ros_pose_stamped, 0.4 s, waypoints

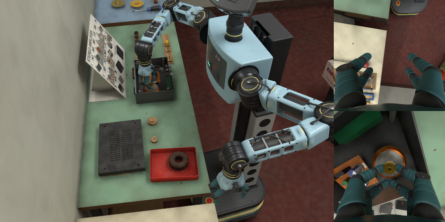R 360 -272 890, 0 0 -100, 59 81 0, 20, tips 18 -18 130, 19 18 131, -19 7 127, -19 -7 127. L 247 479 1001, 0 0 -100, -100 2 0, 76, tips 19 46 131, 19 -46 131, -19 -46 131, -19 46 132. Base. Camera 561 986 2030, -16 -67 -73, -96 27 -4
right_pose: {position: {x: 0.3600, y: -0.2723, z: 0.8896}, orientation: {x: -0.310, y: -0.951, z: 0.001, w: 0.000}}
right_gripper: {position: 0.0198}
right_thumb: {thumb_x: 0.0180, thumb_y: -0.0176, thumb_z: 0.1302}
right_index: {index_x: 0.0186, index_y: 0.0184, index_z: 0.1305}
right_middle: {middle_x: -0.0186, middle_y: 0.0072, middle_z: 0.1269}
right_ring: {ring_x: -0.0186, ring_y: -0.0072, ring_z: 0.1270}
left_pose: {position: {x: 0.2465, y: 0.4795, z: 1.0007}, orientation: {x: -0.699, y: 0.715, z: 0.002, w: 0.001}}
left_gripper: {position: 0.0757}
left_thumb: {thumb_x: 0.0188, thumb_y: 0.0462, thumb_z: 0.1311}
left_index: {index_x: 0.0186, index_y: -0.0457, index_z: 0.1311}
left_middle: {middle_x: -0.0186, middle_y: -0.0464, middle_z: 0.1309}
left_ring: {ring_x: -0.0186, ring_y: 0.0456, ring_z: 0.1315}
base: {forward: 0.0000, left: 0.0000, turn_left: 0.000}

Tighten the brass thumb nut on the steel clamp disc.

right_pose: {position: {x: 0.3424, y: -0.2795, z: 0.8892}, orientation: {x: -0.761, y: -0.648, z: 0.001, w: 0.000}}
right_gripper: {position: 0.0049}
right_thumb: {thumb_x: 0.0182, thumb_y: -0.0095, thumb_z: 0.1275}
right_index: {index_x: 0.0186, index_y: 0.0070, index_z: 0.1267}
right_middle: {middle_x: -0.0186, middle_y: 0.0058, middle_z: 0.1263}
right_ring: {ring_x: -0.0186, ring_y: -0.0058, ring_z: 0.1263}
left_pose: {position: {x: 0.2464, y: 0.4797, z: 1.0006}, orientation: {x: -0.699, y: 0.715, z: 0.001, w: 0.001}}
left_gripper: {position: 0.0754}
left_thumb: {thumb_x: 0.0188, thumb_y: 0.0457, thumb_z: 0.1305}
left_index: {index_x: 0.0186, index_y: -0.0459, index_z: 0.1311}
left_middle: {middle_x: -0.0186, middle_y: -0.0462, middle_z: 0.1305}
left_ring: {ring_x: -0.0186, ring_y: 0.0457, ring_z: 0.1319}
base: {forward: 0.0000, left: -0.0001, turn_left: 0.000}
